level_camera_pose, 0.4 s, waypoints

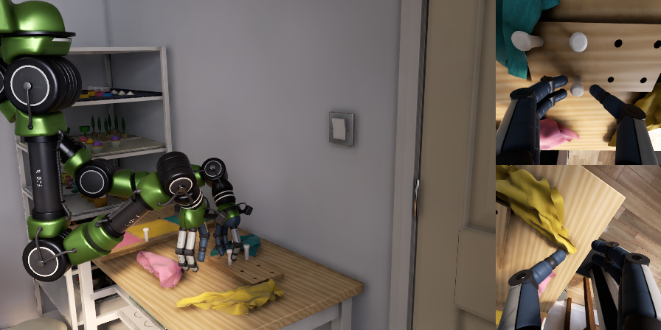R -134 459 1075, 0 100 0, -35 0 -94, 38, tips 0 -28 145, 12 27 146, -12 27 147. L -69 549 1335, 0 100 0, 53 0 -85, 33, tips 0 26 146, 12 -24 146, -12 -24 146. Base. Camera 1383, -1 21 98, 100 3 0
R467615519500600500465500406038t500500500i500500500m500500500 L483637584500600500553500415033t500500500i500500500m500500500 B500500500

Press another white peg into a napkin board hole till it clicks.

Rm500499500 L483637584500600500553500415019t500491500i500506500m500508500
